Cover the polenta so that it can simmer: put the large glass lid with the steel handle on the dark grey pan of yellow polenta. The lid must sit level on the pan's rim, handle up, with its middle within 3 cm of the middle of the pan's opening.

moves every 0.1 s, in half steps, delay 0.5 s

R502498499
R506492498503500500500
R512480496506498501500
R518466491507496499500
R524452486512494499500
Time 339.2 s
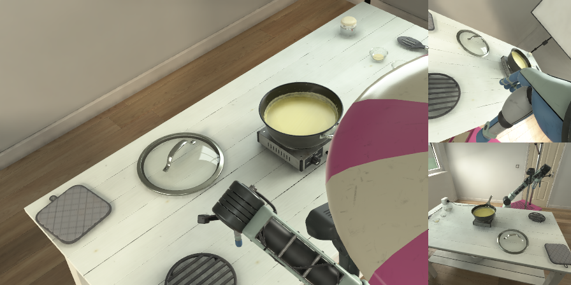C543 R491787483500600500508500600081t513490603i518589604m503590605r489590602l476588586e569796417

R532440480517490499500
R540430479520488500500
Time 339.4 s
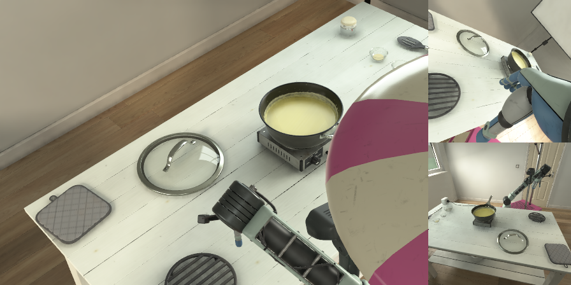C543 R491786483500600501508499600081t513490603i518589604m503590605r489590602l476588586e570796416

R542424479521488501500
R542424482521488501500
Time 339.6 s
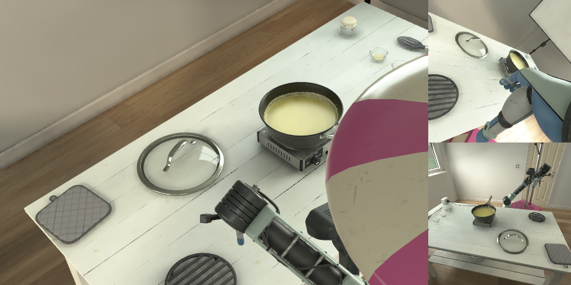C543 R493783483500600503506497600081t513490603i518589604m503590605r489590602l476588586e571795416

R544422485521488501500
R547424491518486501500
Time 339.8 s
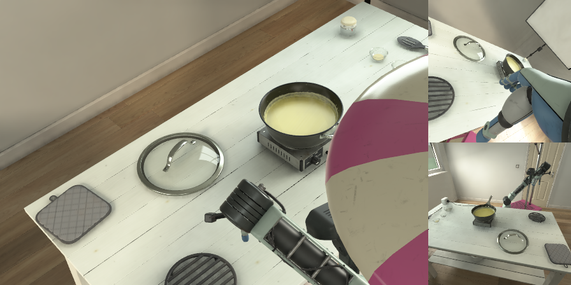C543 R496776481500600510503490599081t513490603i518589604m503590605r489590602l476588586e574795415

R549424494518486501500
R553424499520486502500
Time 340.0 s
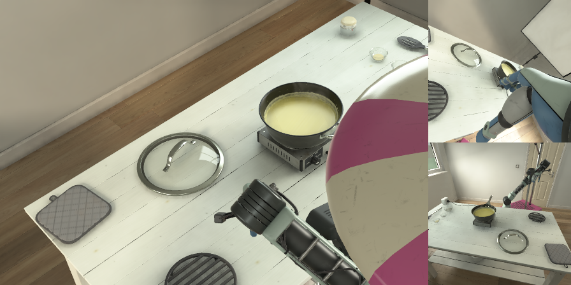C543 R501768479499598518498482598081t513490603i518589604m503590605r489590602l476588586e578793414

R549424504521486504500
R548424513519484505500
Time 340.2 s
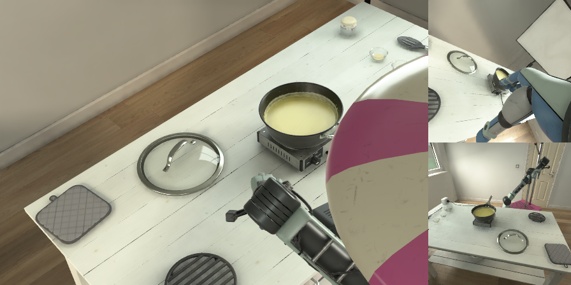C543 R505759477498597525494474596081t513490603i518589604m503590605r489590602l476588586e582792413

R550428524518482504500
R554436533515482503500
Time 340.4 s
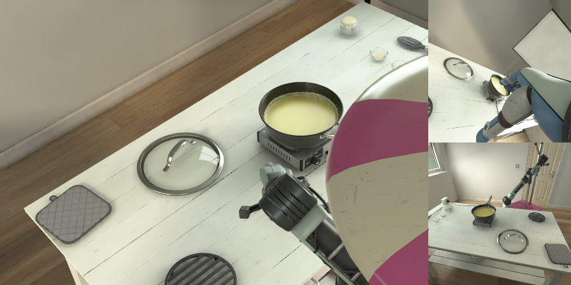C543 R511751477496595532488468594081t513490603i518589604m503590605r489590602l476588586e586790413

R550452550510480503500
R539474569503480500500
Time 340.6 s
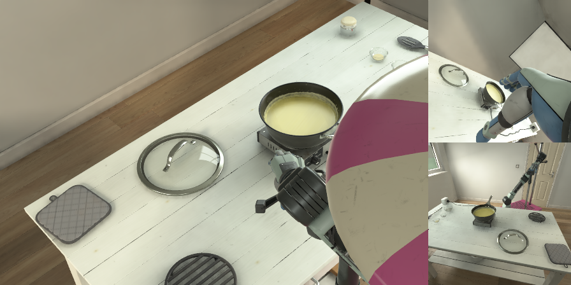C543 R517740478492591540483459589081t513490603i518589604m503590605r489590602l476588586e591788413

R526492584497482500500
R508506588497484500500
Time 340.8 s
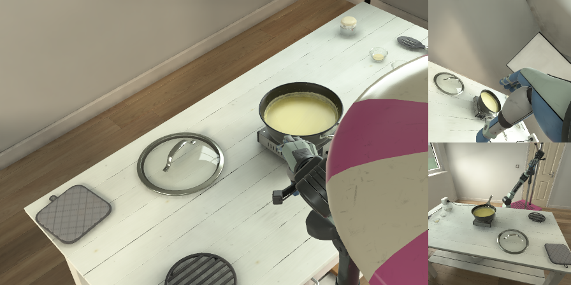C543 R521734480489589544478454586081t513490603i518589604m503590605r489590602l476588586e596785415

R495516588497486500500
R487520584497486500500
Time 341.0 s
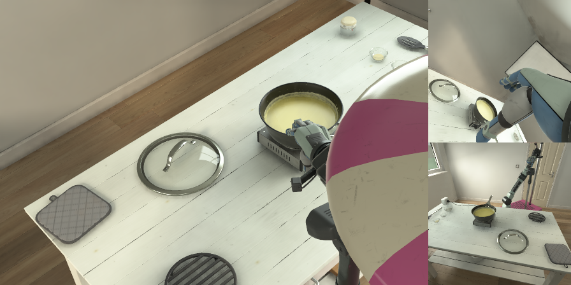C543 R527729486484587547472451582081t513490603i518589604m503590605r489590602l476588586e603783417

R486520585497488500500
R481520586496490498500
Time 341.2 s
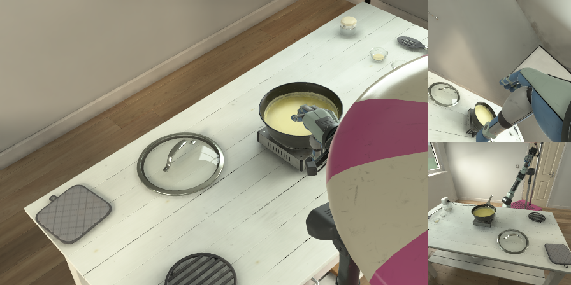C543 R530728495481588545466452581081t513490603i518589604m503590605r489590602l476588586e608779421

R478520581499490498500
R475524581499488498500
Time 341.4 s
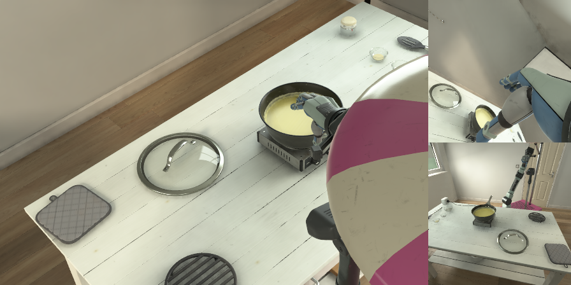C543 R529729505479588543462453579081t513490603i518589604m503590605r489590602l476588586e611776426

R471528576499488498500
R467528577497488500500
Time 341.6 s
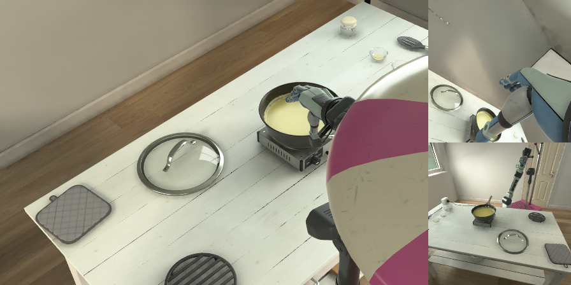C543 R527732517477589540457454578081t513490603i518589604m503590605r489590602l476588586e612774431

R464530577497488500500
R461534577499488498500t500501500i500499500m500499500r500499500
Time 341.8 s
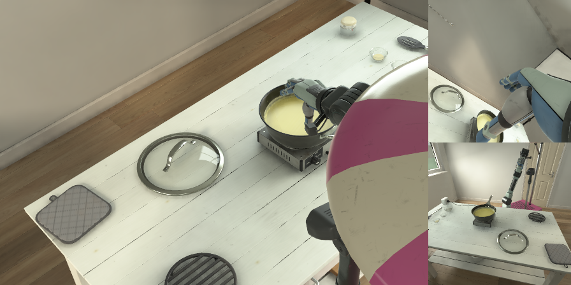C543 R525734524477589539455455577081t513490603i518589604m503590605r489590602l476588586e612771437

R458536569499486498500t500504501i500498501l500499501
R455536566497486500500t500509502i500496501m500497500r500499500
